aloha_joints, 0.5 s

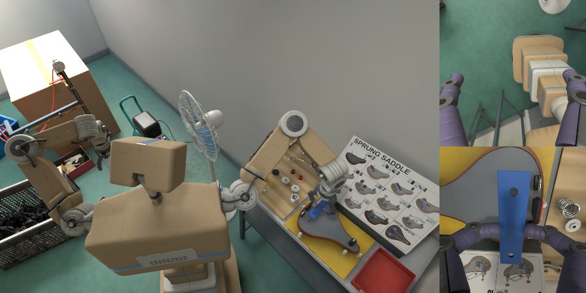R joints 132 38 82 117 58 18 74, 48 -617 141, 0 -2 -100, 84 55 -1, 26, tips 0 -22 130, 0 20 130. L joints 134 34 -105 117 -84 36 -100, 331 238 264, 0 0 -100, 0 -100 0, 126, tips 0 75 146, 0 -74 147. Torso joints 498. Base. Camera -414 -197 1203, 63 -3 -77, -13 -99 -7
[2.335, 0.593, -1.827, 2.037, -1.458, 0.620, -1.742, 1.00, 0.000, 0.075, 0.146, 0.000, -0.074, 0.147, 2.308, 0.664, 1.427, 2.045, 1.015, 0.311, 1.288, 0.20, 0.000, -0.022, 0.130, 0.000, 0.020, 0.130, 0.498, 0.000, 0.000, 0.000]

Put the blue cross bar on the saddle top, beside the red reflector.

[2.335, 0.592, -1.827, 2.037, -1.458, 0.620, -1.742, 1.00, 0.000, 0.075, 0.146, 0.000, -0.074, 0.147, 2.302, 0.655, 1.431, 2.074, 1.012, 0.285, 1.272, 0.09, 0.000, -0.016, 0.127, 0.000, 0.011, 0.126, 0.498, 0.000, 0.000, 0.000]
